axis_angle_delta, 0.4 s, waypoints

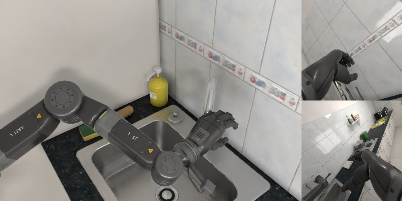R 310 -91 1363, 48 83 -29, 87 -48 6, 96, tips 15 -12 123, 21 106 124, 4 106 125, -13 107 122, -28 104 102. L 665 505 1175, 52 65 -55, -35 -43 -83, 31, tips 15 -24 124, 21 -70 125, 4 -70 125, -12 -71 122, -27 -73 109. Camera 588 -97 1770, -18 76 -63, 98 19 -5

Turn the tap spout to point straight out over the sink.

right position: -0.1 0.0 0.0; rotation: 0.11 -0.97 -0.23 0.1
left position: -6.1 0.8 -0.2; rotation: -0.09 0.07 -0.99 7.3; gripper: 3.1; thumb: 0.0 0.0 0.0; index: 0.0 0.0 0.0; middle: 0.0 0.0 0.0; ring: 0.0 0.0 0.0; little: -0.1 0.1 0.0
